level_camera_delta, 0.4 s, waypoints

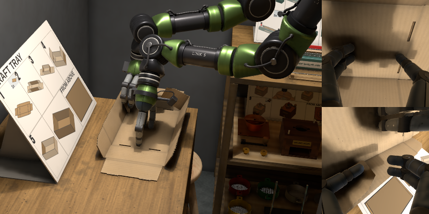R -55 781 1406, -20 76 -61, -14 -64 -75, 39, tips 0 -29 129, 12 28 131, -12 28 131. L -6 803 1300, -3 100 2, -22 1 -98, 79, tips 0 48 145, 12 -48 147, -12 -47 147. Camera 1642, 3 48 87, 100 -6 0

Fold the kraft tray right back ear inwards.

R539485547500500500499t500499500i500500500m500500500 L504509499498500500498t500499501i500501502m500500500
